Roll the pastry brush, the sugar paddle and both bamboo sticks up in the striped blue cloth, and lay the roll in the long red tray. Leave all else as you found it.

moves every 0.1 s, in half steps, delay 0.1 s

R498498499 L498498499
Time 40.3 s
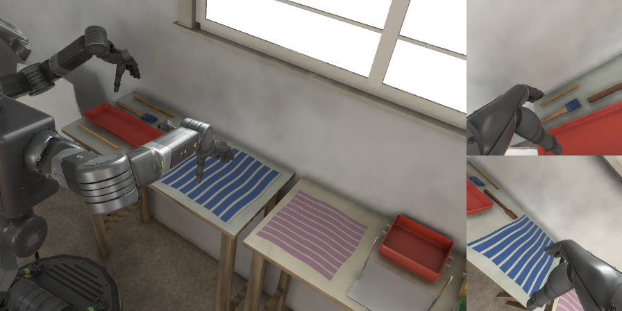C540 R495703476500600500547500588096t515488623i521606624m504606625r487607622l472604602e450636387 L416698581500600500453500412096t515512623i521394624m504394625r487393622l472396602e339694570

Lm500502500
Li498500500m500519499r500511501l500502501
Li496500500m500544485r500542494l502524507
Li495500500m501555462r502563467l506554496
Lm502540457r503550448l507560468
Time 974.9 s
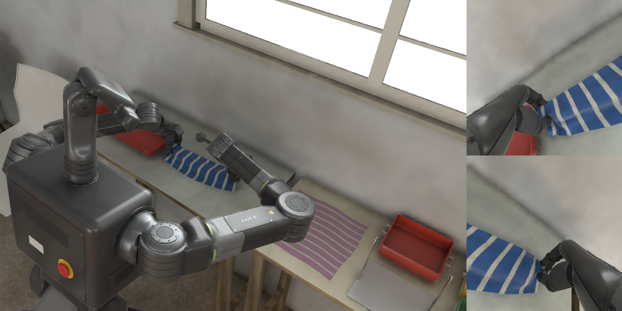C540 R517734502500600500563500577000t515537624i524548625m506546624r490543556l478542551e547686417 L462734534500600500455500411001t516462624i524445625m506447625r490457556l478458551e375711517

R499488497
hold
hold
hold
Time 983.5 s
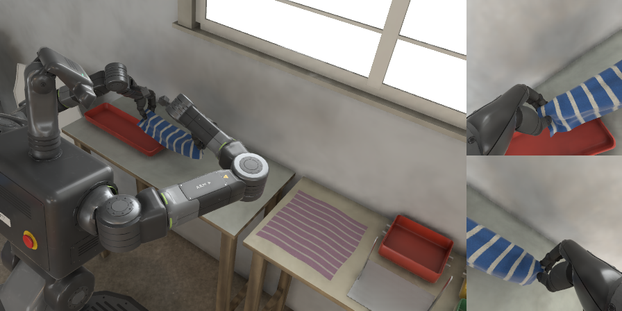C540 R487717521500600499567501575000t515537624i524548625m506546624r490543556l478542551e520677440 L436717559501600500447500415000t516462624i524445625m506448625r490457556l478458551e351703538

B500506499
B500506500
B500506500
B500505500
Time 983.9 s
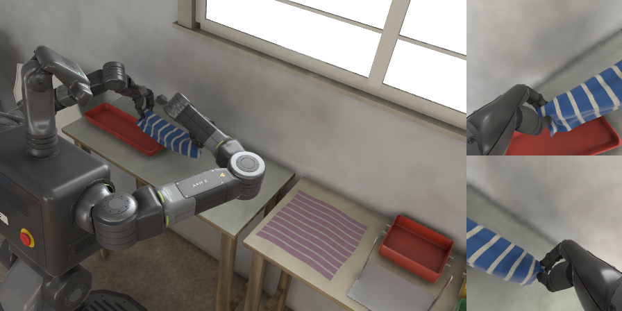C540 R485717522500600499567501575000t515537624i524548625m506546624r490543556l478542551e518677441 L434717560501600500447500415000t516462624i524445625m506448625r490457556l478458551e349703539

B500505500
B500506500
B500506500
B500506500
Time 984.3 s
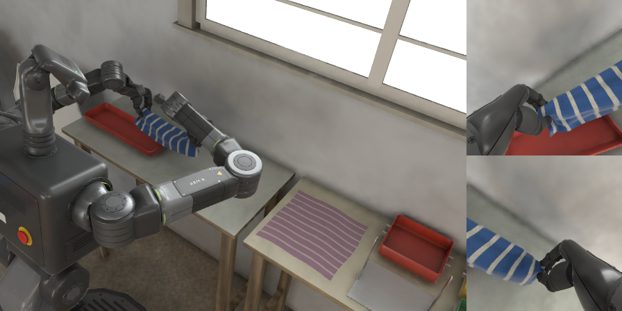C540 R484717524500600499567501575000t515537624i524548625m506546624r490543556l478542551e516677443 L432717561501600500447500415000t516462624i524445625m506448625r490457556l478458551e347703541

B500505500
B500505500
B500505500
B500505500
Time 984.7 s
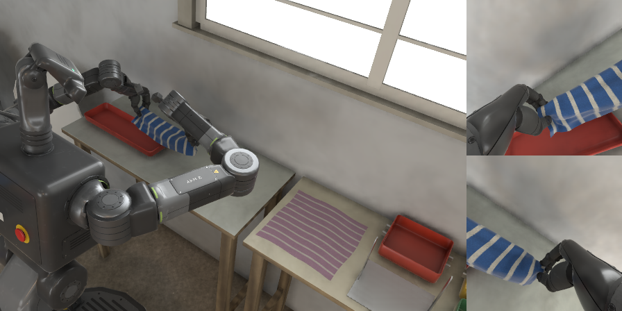C540 R482717525500600499567501575000t515537624i524548625m506546624r490543556l478542551e514677444 L430717563501600500447500415000t516462624i524445625m506448625r490457556l478458551e345703542

B500504500
B500504500
B500504500
B500504500
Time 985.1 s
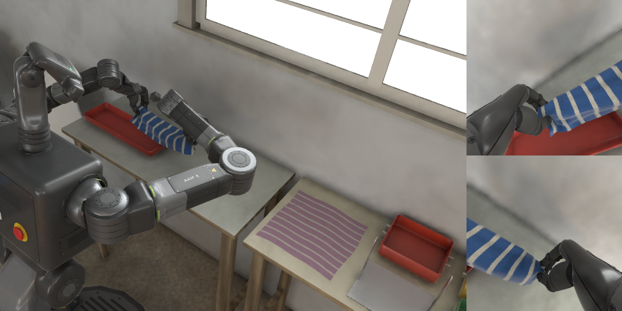C540 R480717526500600499567501575000t515537624i524548625m506546624r490543556l478542551e513677445 L429717564501600500447500415000t516462624i524445625m506448625r490457556l478458551e344703543

B500503500
B500503500
hold
B500502500
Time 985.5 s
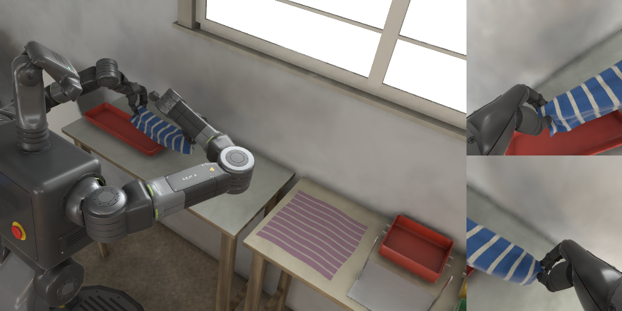C540 R479717527500600499567501575000t515537624i524548625m506546624r490543556l478542551e512677446 L427717565501600500447500415000t516462624i524445625m506448625r490457556l478458551e343703544

B500502500
hold
B500501500
hold
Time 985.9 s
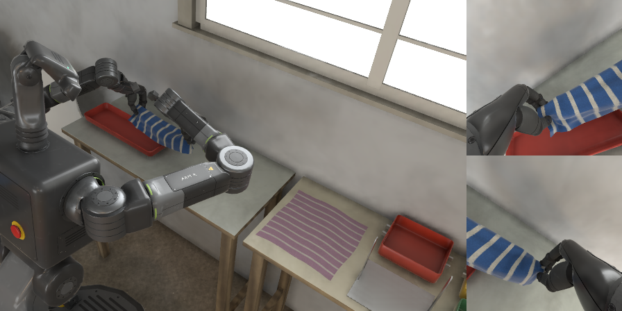C540 R479717527500600499567501575000t515537624i524548625m506546624r490543556l478542551e511677446 L427717565501600500447500415000t516462624i524445625m506448625r490457556l478458551e342703544

hold
B500502500
B500503500
B500503500
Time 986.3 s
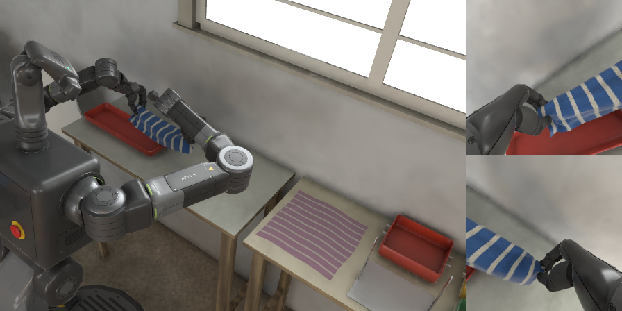C540 R478717527500600499567501575000t515537624i524548625m506546624r490543556l478542551e511677447 L427717565501600500447500415000t516462624i524445625m506448625r490457556l478458551e342703544

hold
B500502500
hold
B500503500
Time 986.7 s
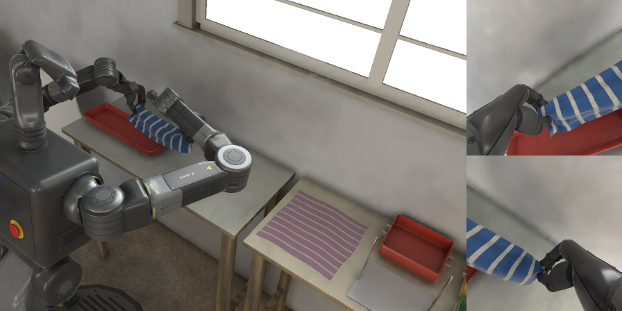C540 R478717528500600499567501575000t515537624i524548625m506546624r490543556l478542551e510677447 L426717566501600500447500415000t516462624i524445625m506448625r490457556l478458551e341703545

B500504500
B500506500
B500506500
B500507500
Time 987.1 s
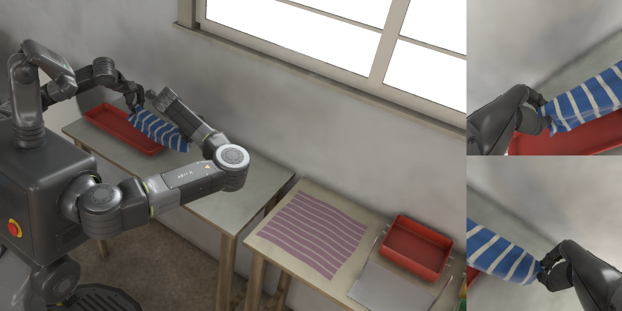C540 R476717529500600499567501575000t515537624i524548625m506546624r490543556l478542551e509677448 L424717567501600500447500415000t516462624i524445625m506448625r490457556l478458551e340703546

B500508500
B500509500
B500509500
B500510500
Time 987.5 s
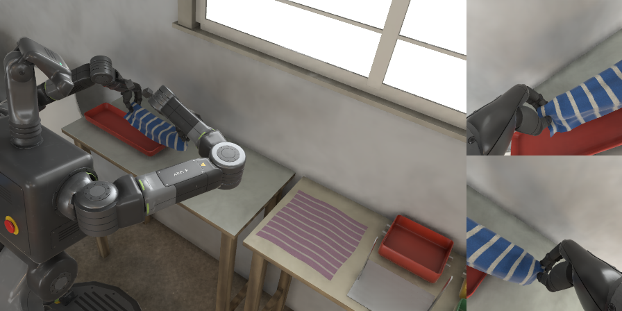C540 R473717531500600499567501575000t515537624i524548625m506546624r490543556l478542551e506677450 L422717569501600500447500415000t516462624i524445625m506448625r490457556l478458551e337703548

B500510500
B500511500
B500511500
B500511500
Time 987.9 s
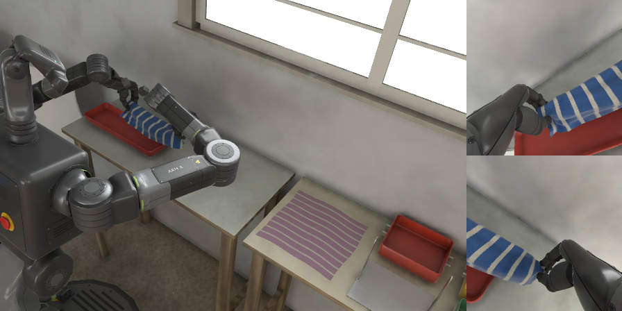C540 R470717533500600499567501575000t515537624i524548625m506546624r490543556l478542551e502677452 L418717571501600500447500415000t516462624i524445625m506448625r490457556l478458551e334703550

B500511500
B500511500
B500511500
B500511500
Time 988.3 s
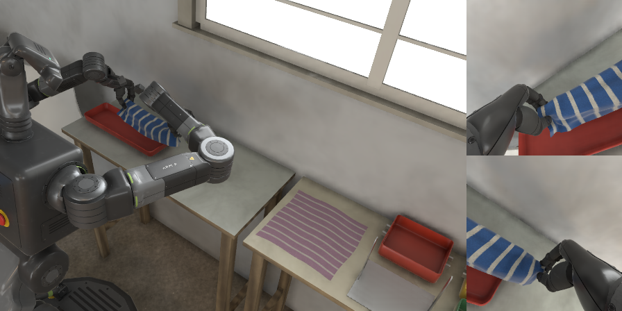C540 R466717536500600499567501575000t515537624i524548625m506546624r490543556l478542551e499677455 L414717574501600500447500415000t516462624i524445625m506448625r490457556l478458551e330703553

B500511500
B500510500
B500510500
B500509499
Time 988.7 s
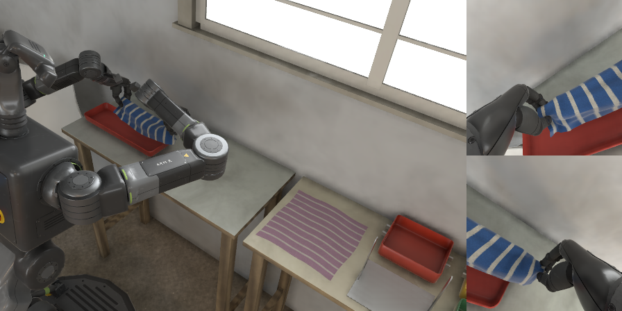C540 R462717539500600499567501575000t515537624i524548625m506546624r490543556l478542551e495677457 L411717577501600500447500415000t516462624i524445625m506448625r490457556l478458551e326703555

B500508499
B500507500
B500506501
B500505500
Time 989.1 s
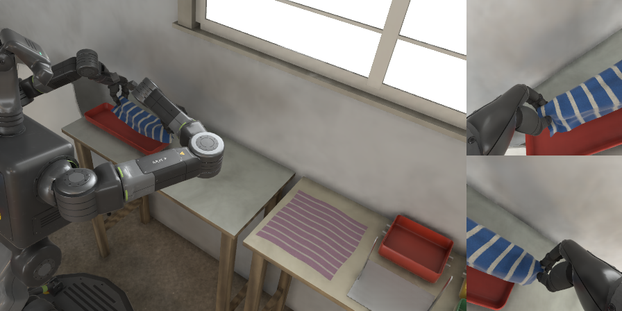C540 R460717540500600499567501575000t515537624i524548625m506546624r490543556l478542551e492677459 L408717578501600500447500415000t516462624i524445625m506448625r490457556l478458551e324703557

B500504500
B500503500
B500502500
hold
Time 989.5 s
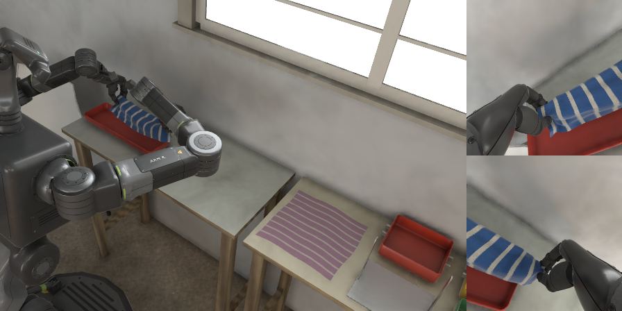C540 R459717541500600499567501575000t515537624i524548625m506546624r490543556l478542551e491677460 L407717579501600500447500415000t516462624i524445625m506448625r490457556l478458551e322703558

hold
B500501500
B500502500
B500503500
B500503500
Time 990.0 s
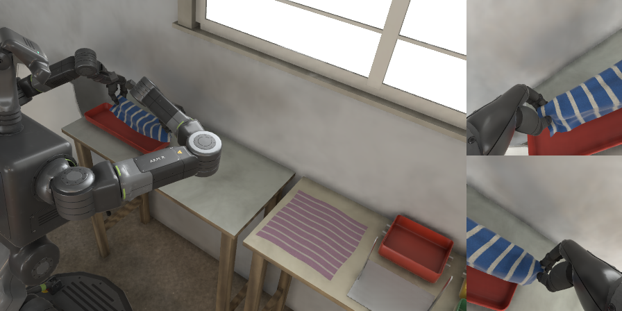C540 R458717541500600499567501574000t515537624i524548625m506546624r490543556l478542551e490677461 L407717579501600500447500415000t516462624i524445625m506448625r490457556l478458551e322703559

B500503500
B500504500
B500504500
B500505500
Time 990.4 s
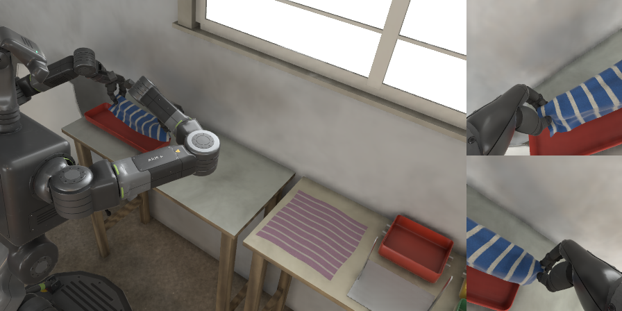C540 R457717542500600499567501574000t515537624i524548625m506546624r490543556l478542551e489677461 L406717580501600500447500415000t516462624i524445625m506448625r490457556l478458551e320703560

B500505500
B500505500
B500505500
B500506500
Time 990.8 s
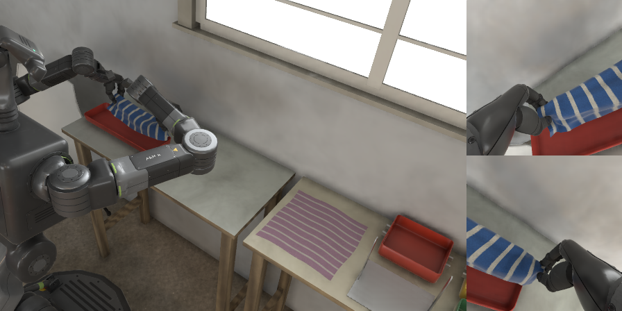C540 R455717543500600499567501574000t515537624i524548625m506546624r490543556l478542551e488677463 L404717581501600500447500415000t516462624i524445625m506448625r490457556l478458551e319703561

B500506500
B500505500
B500505500
B500505500
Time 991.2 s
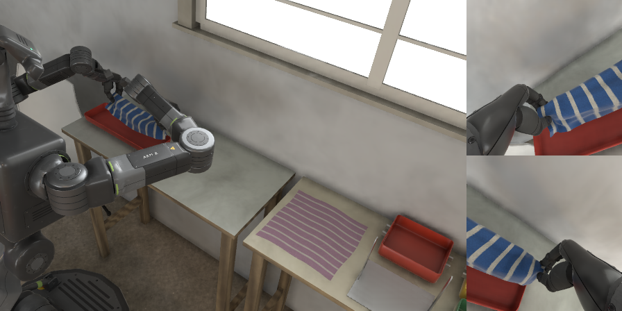C540 R454717545500600499567501574000t515537624i524548625m506546624r490543556l478542551e486677464 L402717583501600500447500415000t516462624i524445625m506448625r490457556l478458551e317703562

B500505500
B500504500
B500503500
B500503500
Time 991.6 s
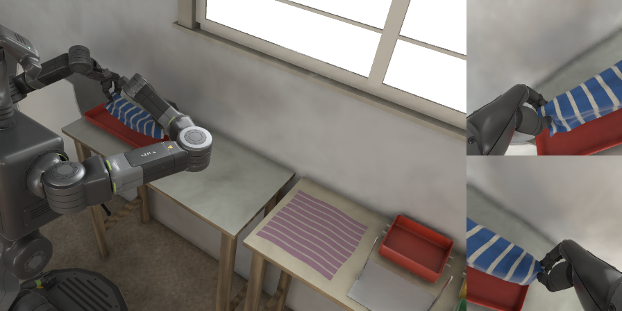C540 R452717546500600499567501574000t515537624i524548625m506546624r490543556l478542551e484677465 L400717584501600500447500415000t516462624i524445625m506448625r490457556l478458551e315703563

hold
B500501500
hold
hold
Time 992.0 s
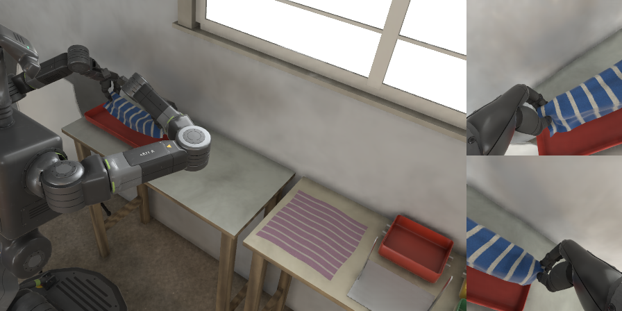C540 R451717546500600499567501574000t515537624i524548625m506546624r490543556l478542551e483677466 L400717584501600500447500415000t516462624i524445625m506448625r490457556l478458551e315703564

hold
R498498499 L498498499
R495498502 L495498502
R493500505 L491498504
R490502506 L488498505
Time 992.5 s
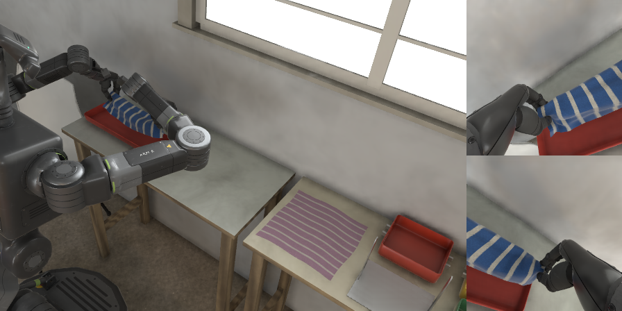C540 R451717547500600499567501575000t515537624i524548625m506546624r490543556l478542551e483677466 L399717585501600500447500415000t516462624i524445625m506448625r490457556l478458551e314703564

R486504509 L484500509
R483504511 L482502513
R480504512 L479504514
R480506512502500501500 L483506511
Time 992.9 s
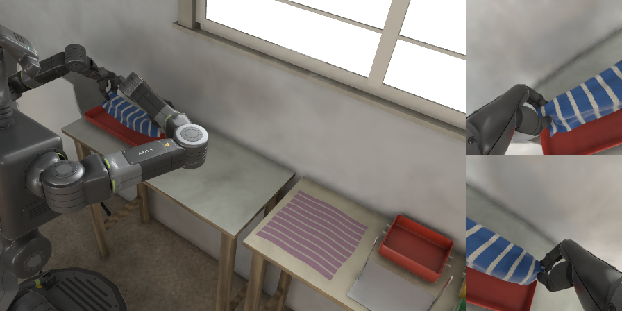C540 R448719549500600499567501575000t515537624i524548625m506546624r490543556l478542551e482678469 L396718587501600500447500415000t516462624i524445625m506448625r490457556l478458551e311703563

R483512511 L484510509
R488516510 L487516507
R491518504 L490520506
R492520502 L494522503
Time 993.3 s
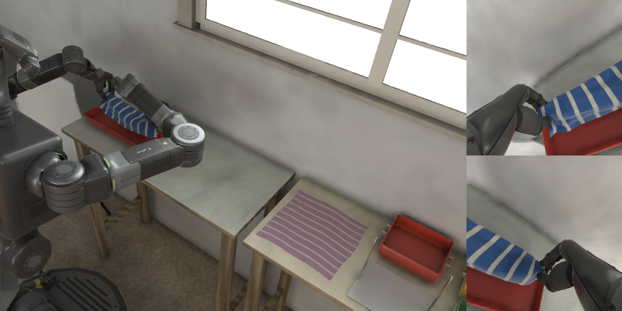C540 R445722552500600500567501574000t515537624i524548625m506546624r490543556l478542551e479680472 L393721589501600500447500415000t516462624i524445625m506448625r490457556l478458551e307704562

R494524499 L496522503
R496522498 L498522499
R499518497 L498518499
R499514497 L499514497
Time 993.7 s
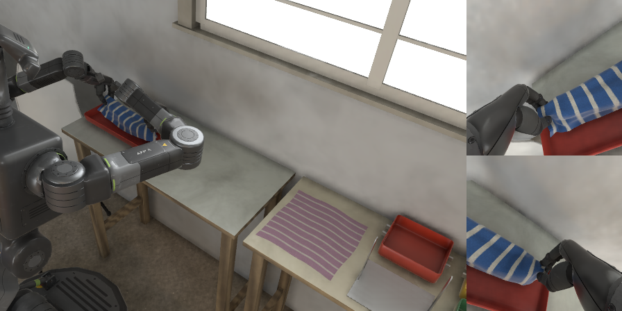C540 R444726552500600500567500575000t515537624i524548625m506546624r490543556l478542551e478682472 L392726590501600500447500415000t516462624i524445625m506448625r490457556l478458551e305706561

R499510497 L500508496
R499506497 L500504496
hold
hold
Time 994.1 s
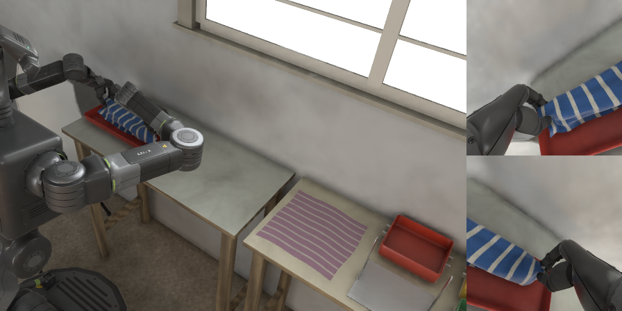C540 R444729552500600500567500574000t515537624i524548625m506546624r490543556l478542551e478684472 L392728590501600500447500415000t516462624i524445625m506448625r490457556l478458551e305707560

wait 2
R500498496 L499496497499500502500
R499498493 L497498494
R498500492 L495500493
R494500490501500498500 L493500492
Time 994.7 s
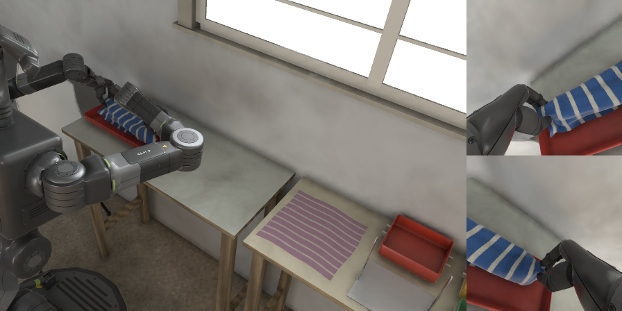C540 R443729552500600500567500575000t515537624i524548625m506546624r490543556l478542551e478684472 L392728590500600499447499415000t516462624i524445625m506448625r490457556l478458551e305707560

R492502489e500496500 L491500491
R493504487 L492502489
R495506488 L492506489
R495510488 L494506490
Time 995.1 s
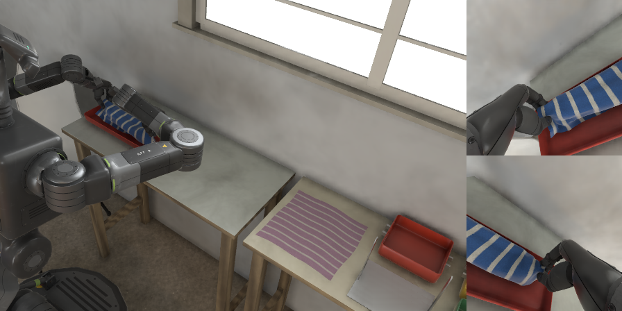C540 R442730550501600500567499575000t515537624i524548625m506546624r490543556l478542551e479684472 L390729588500600499447499415000t516462624i524445625m506448625r490457556l478458551e303707560

R494510490 L494506490
R494508490 L494506490
R496508491 L494508490
R496510491 L496510491
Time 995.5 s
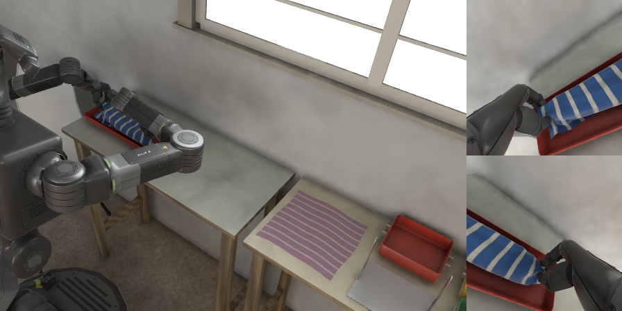C540 R441732549500600500567500575000t515537624i524548625m506546624r490543556l478542551e479685472 L389731587500600499447499415000t516462624i524445625m506448625r490457556l478458551e301707559

R498510492 L498510492
R498510495 L497510494
R498510495 L498510495
R498508495 L498510495
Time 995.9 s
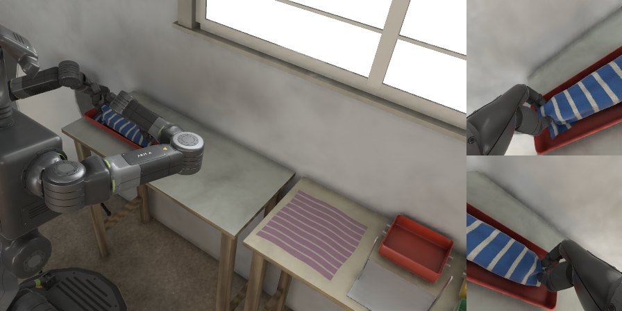C540 R440734547501600500567500575000t515537624i524548625m506546624r490543556l478542551e479687471 L388733586500600499447499415000t516462624i524445625m506448625r490457556l478458551e300708558

R500506496 L500508496
R502504496 L500504496
R499504497
L501500498
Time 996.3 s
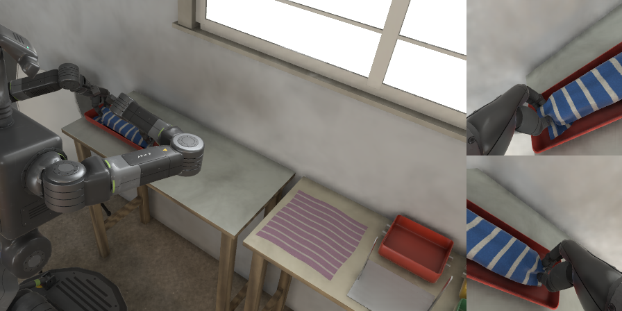C540 R440736547500600500567500575000t515537624i524548625m506546624r490543556l478542551e479688471 L388735585500600499447499415000t516462624i524445625m506448625r490457556l478458551e299709558

hold
hold
hold
hold
hold
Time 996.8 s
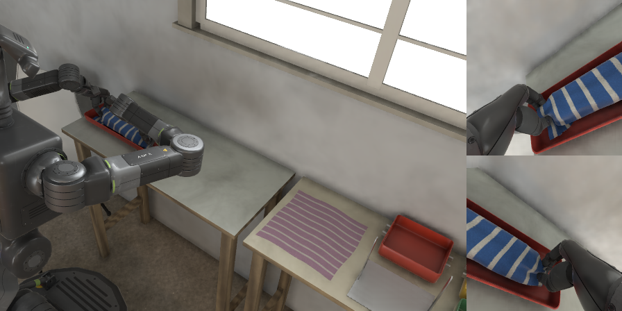C540 R440736547500600500567500575000t515537624i524548625m506546624r490543556l478542551e479688471 L388736585500600499447499415000t516462624i524445625m506448625r490457556l478458551e299709558

hold
hold
hold
hold
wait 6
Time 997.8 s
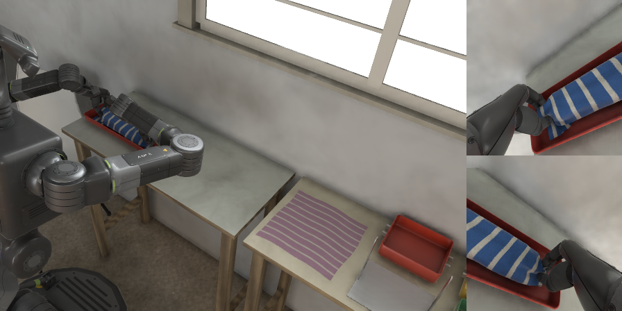C540 R440736547500600500567500575000t515537624i524548625m506546624r490543556l478542551e479688471 L388736585500600499447499415000t516462624i524445625m506448625r490457556l478458551e299709558

hold
hold
hold
hold
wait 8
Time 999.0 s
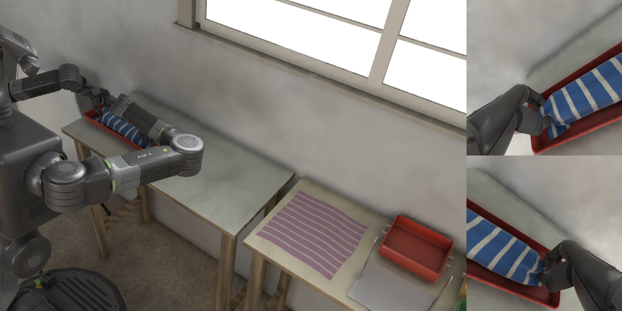C540 R440736547500600500567500575000t515537624i524548625m506546624r490543556l478542551e479688471 L388736585500600499447499415000t516462624i524445625m506448625r490457556l478458551e299709558

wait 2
R501500498t501515495i498492497m499495497 Lt501486495i498507497m499506497
R502500501t501504498i500503500m500506500r500499502l501498502 Lt500497498i499498499m500497499r500500503l500501501
Rt500489500i501519501m500521501r500498507l501498506 L499500497t499512500i500486500m500484500r500501504l501502505
R501500498t500481500i500526500m500526501r500498506l501498508 Lt499520501i500481501m500480501r500502508l501502508
R502500496i500522500m500522501 Lt499520501i500483500m500481501r500501504
